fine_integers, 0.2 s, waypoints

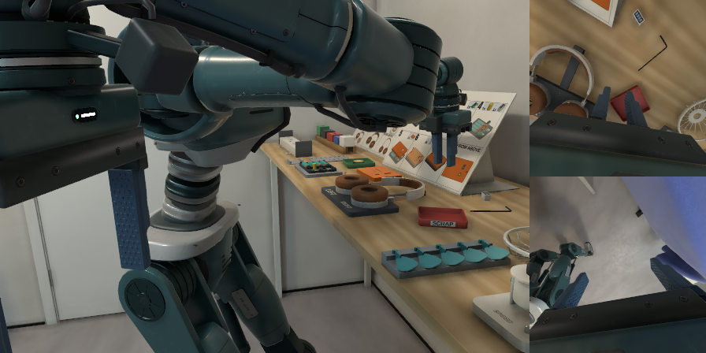R 164 -571 1075, 0 0 -100, 0 -100 0, 110. L 475 307 973, 6 7 -100, 69 -72 0, 26. Base. Camera 340 -756 1200, -28 93 -24, 96 28 -4
16366,-57106,107501,31413,1,-1,11000,47478,30703,97345,-28736,-11613,-1320,2646,0,0,0

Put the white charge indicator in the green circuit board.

16365,-57106,107519,31416,0,0,11000,49546,30291,97136,-27573,-13832,-1668,2646,-1,0,0
